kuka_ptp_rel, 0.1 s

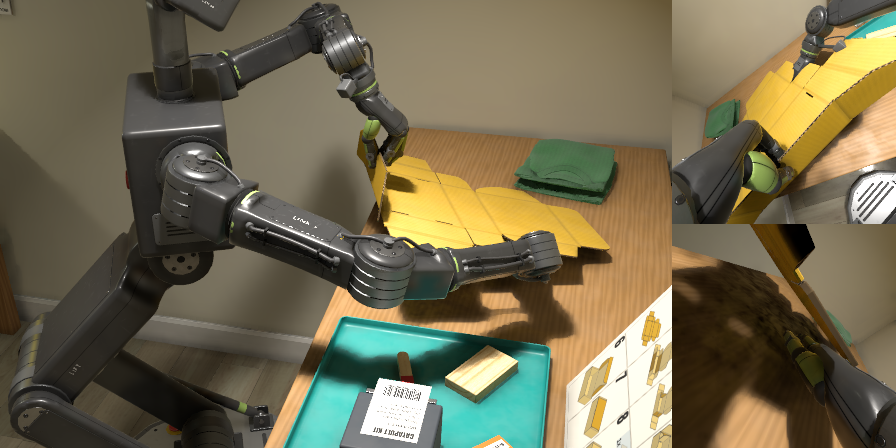R joints 75 37 -85 56 130 -60 -76, 594 -175 814, 4 21 -98, 21 95 21, 29, tips 55 104 74, 27 143 97, 4 153 102, -18 145 97, -40 123 85. L joints 104 22 -80 115 83 -93 77, 383 -3 1013, -19 5 -98, -94 27 20, 0, tips 14 -38 124, 17 -51 125, 4 -49 125, -12 -47 121, -28 -49 110. Torso joints 345. Base. Camera 67 -1422 1732, 14 85 -50, 98 -17 -2

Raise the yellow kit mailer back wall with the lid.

R: PTP_REL {A1 -0.01, A2 -0.12, A3 0.00, A4 -0.12, A5 -0.02, A6 0.01, A7 0.00}
R: GRIP(29.5)
L: PTP_REL {A1 -0.81, A2 0.69, A3 -0.46, A4 1.87, A5 -1.93, A6 0.85, A7 1.15}
L: SET_thumb({thumb_x 1.0, thumb_y 0.4, thumb_z 0.7})
L: SET_index({index_x 0.1, index_y 1.3, index_z -1.5})
